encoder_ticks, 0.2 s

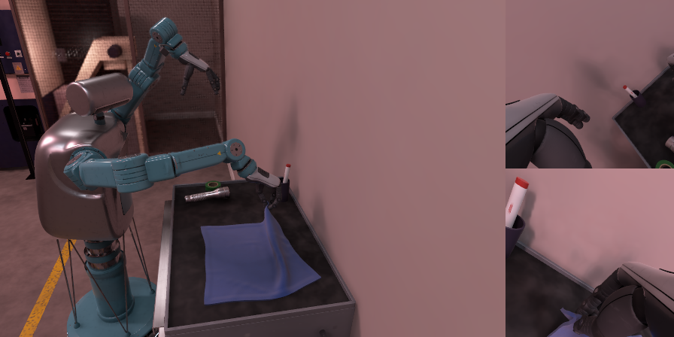R joints -50 129 62 80 80 -58 47, 657 -386 88, 7 -1 -100, 96 -25 7, 0, tips 16 37 125, 22 52 126, 5 50 126. L joints 151 -16 -75 33 -92 107 -129, 467 -76 385, 0 0 -100, -100 0 0, 96, tips 15 12 123, 21 -106 124, 4 -106 125. Torso joints 242. Camera 434 -1268 662, 17 88 -44, 98 -18 1
1478,3510,2757,2959,2953,1383,2587,0,16,37,125,22,52,126,5,50,126,3766,1862,1199,2428,998,3266,582,96,15,12,123,21,-106,124,4,-106,125,242

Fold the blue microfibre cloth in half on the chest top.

1541,3434,2747,3087,2935,1351,2600,0,22,81,99,17,20,108,5,36,117,3766,1862,1198,2428,997,3266,582,96,15,12,123,21,-106,124,4,-106,125,242
